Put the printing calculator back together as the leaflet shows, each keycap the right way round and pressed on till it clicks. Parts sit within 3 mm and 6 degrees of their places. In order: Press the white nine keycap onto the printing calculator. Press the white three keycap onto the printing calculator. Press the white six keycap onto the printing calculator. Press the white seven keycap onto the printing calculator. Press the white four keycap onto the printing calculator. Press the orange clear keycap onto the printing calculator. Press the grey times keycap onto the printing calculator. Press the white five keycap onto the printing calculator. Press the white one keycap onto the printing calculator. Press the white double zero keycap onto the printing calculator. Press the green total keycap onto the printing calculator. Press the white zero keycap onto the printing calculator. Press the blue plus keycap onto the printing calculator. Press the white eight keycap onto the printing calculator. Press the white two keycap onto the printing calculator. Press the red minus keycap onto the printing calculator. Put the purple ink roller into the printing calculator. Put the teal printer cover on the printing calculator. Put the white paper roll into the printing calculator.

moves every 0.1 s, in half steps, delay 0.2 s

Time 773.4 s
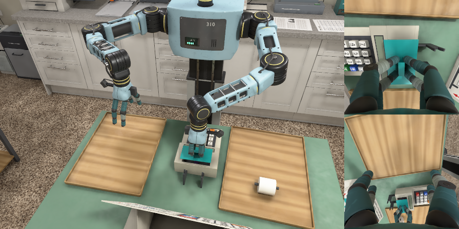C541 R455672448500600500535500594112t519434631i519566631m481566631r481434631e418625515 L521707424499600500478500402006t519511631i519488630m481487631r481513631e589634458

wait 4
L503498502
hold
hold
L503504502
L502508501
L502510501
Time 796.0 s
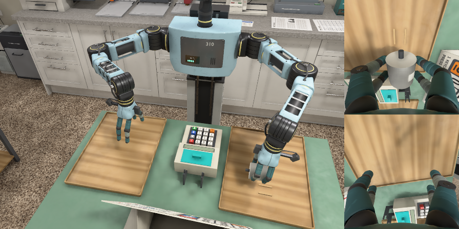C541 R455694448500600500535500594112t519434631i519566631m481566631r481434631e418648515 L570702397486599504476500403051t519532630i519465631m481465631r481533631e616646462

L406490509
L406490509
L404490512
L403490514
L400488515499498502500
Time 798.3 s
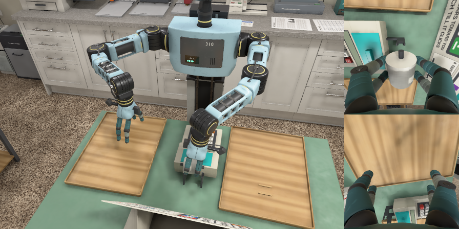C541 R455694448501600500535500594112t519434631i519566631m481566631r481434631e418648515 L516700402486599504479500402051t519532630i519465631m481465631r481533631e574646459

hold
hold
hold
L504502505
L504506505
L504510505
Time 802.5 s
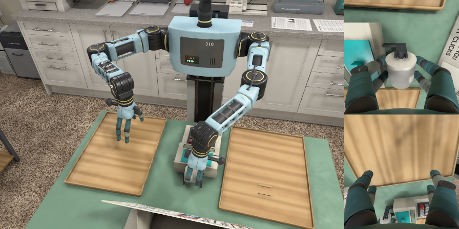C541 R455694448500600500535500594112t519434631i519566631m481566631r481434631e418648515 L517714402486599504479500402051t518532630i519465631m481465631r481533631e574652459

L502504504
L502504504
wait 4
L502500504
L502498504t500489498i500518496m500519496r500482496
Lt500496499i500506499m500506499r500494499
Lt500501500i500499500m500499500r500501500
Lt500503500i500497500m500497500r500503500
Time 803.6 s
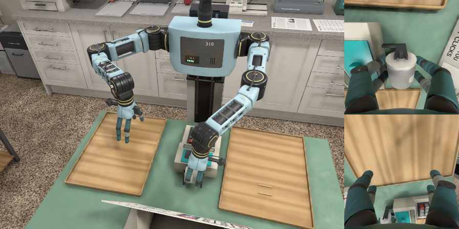C541 R455694448500600500535500594112t519434631i519566631m481566631r481434631e418648515 L517715402485599504479500402051t519533630i519465631m481465631r481533631e574653459

Lt500504500i500496500m500496500r500504500
hold
Lt500503500i500499500m500499500r500503500
hold
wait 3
L504492505
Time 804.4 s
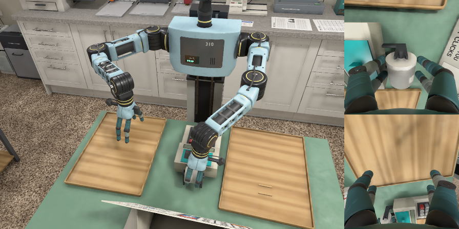C541 R455694448501600500535500594112t519434631i519566631m481566631r481434631e418648515 L517715402486599504479500402061t518538630i519461631m481461631r481539631e574652459

L504486505
L504478505
L504474505t500505500i500496500m500496500r500504500
L502468504
L501462503t500505500i500495500m500495500r500505500
L502452504t500505500i500494500m500494500r500506500
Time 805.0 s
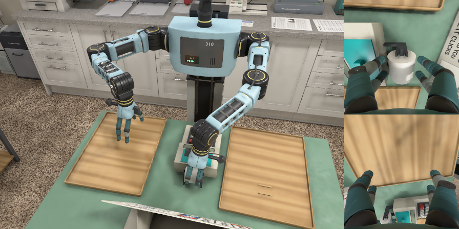C541 R455694448501600500535500594112t519434631i519566631m481566631r481434631e418648515 L517711402486599503479500402067t518542630i519459631m481459631r481541631e576651459

L504448505
L507454504
L507464504
L506462506
L508452507
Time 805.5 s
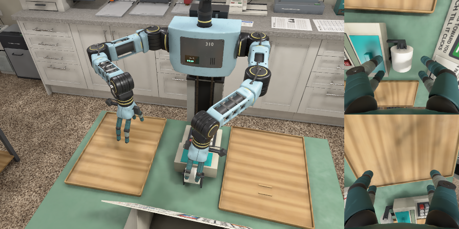C541 R455694448501600500535500594112t519434631i519566631m481566631r481434631e418648515 L517702403486599503479500402077t518547631i519453631m481453631r481547631e577647458

L519440511
L535432516500502500500t500504500i500496500m500497500r500504500
L561436527498510499500
L583448536499518497500t500504500i500496500m500496500r500505500
L599462545500524496500t500503500i500496500m500496500r500504500e610480503
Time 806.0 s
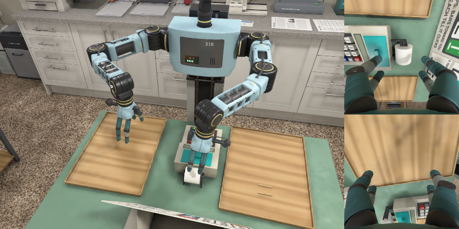C541 R455694448501600500535500594112t519434631i519566631m481566631r481434631e418648515 L522691405486599503477500403082t518550631i519451631m481451631r481549631e584641457

L607470550500528496500t500504500i500495500m500495500r500505500
L610478554500530496500t500504500m500495500
L610482557500532496500t500505500i500496500m500495500r500504500
L610482557501532494500i500496500m500496500r500504500
L610482557501532494500t500505500i500495500m500495500r500505500
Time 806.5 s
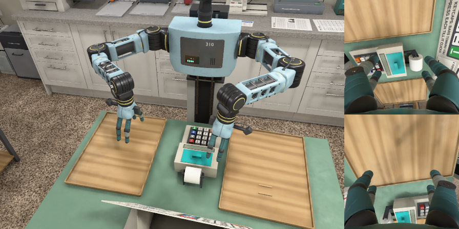C541 R455694448501600500535500594112t519434631i519566631m481566631r481434631e418648515 L542684414489599503459498409094t518555631i519445631m481445631r481555631e608638460

L610482557500532493500r500504500
L612482555499532495500t500504500i500495500m500495500r500505500
L611480552499532495500t500503500
L610480550499532495500t500504500i500495500m500495500r500505500
L608480549499532495500t500504500i500496500m500496500r500504500
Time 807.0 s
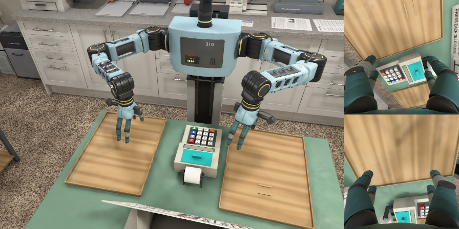C541 R455694448501600500535500594112t519434631i519566631m481566631r481434631e418648515 L565681425493600503440499420107t518562631i519438631m481438631r481562631e629639469

L606480549499532495500
L601482546499532495500
L593486544499532495500
L580488538499532495500
L565490532498532496500
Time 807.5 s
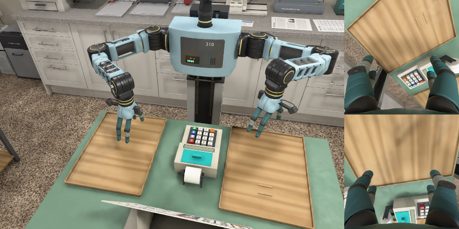C541 R455694448501600500535500594112t519434631i519566631m481566631r481434631e418648515 L586677434497600502424499435111t518566631i519434631m481434631r481566631e644640482

L547492523498528496500
L530494516498522496500
L515496509
hold
L502498504
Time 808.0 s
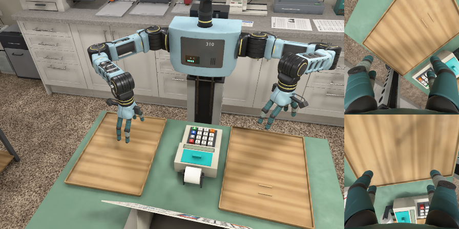C541 R455694448500600500535500594112t519434631i519566631m481566631r481434631e418648515 L596676438499600500413499450111t518566631i519434631m481434631r481566631e649641489

hold
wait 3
L496500502
hold
hold
hold
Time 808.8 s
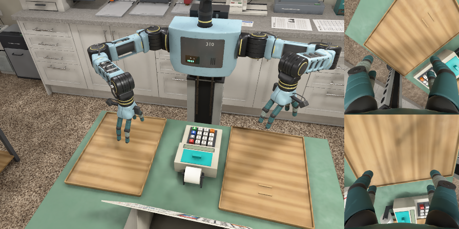C541 R455694448500600500535500594112t519434631i519566631m481566631r481434631e418648515 L596676438500600500413500450111t518566631i519434631m481434631r481566631e649641489

hold
hold
hold
L499498502
hold
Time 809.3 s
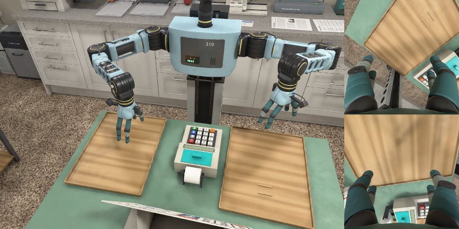C541 R455694448500600500535500594112t519434631i519566631m481566631r481434631e418648515 L596676438500600500413500450111t518566631i519434631m481434631r481566631e649641489

hold
hold
hold
hold
hold
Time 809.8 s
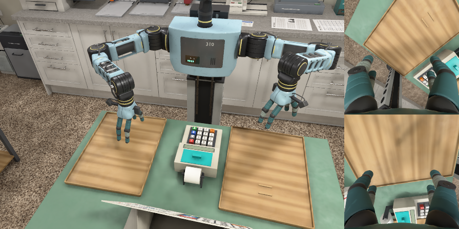C541 R455694448500600500535500594112t519434631i519566631m481566631r481434631e418648515 L596676438500600500413500450111t518566631i519434631m481434631r481566631e649641489

done
